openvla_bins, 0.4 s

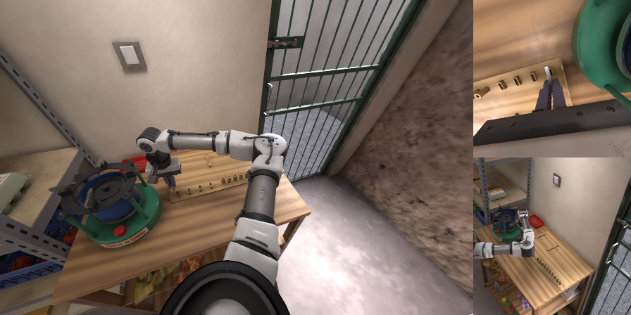R -265 108 646, 0 72 69, -96 19 -19, 5. Base. Camera 616, 0 -73 -68

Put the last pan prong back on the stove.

115 93 82 129 169 167 0 128 128 128
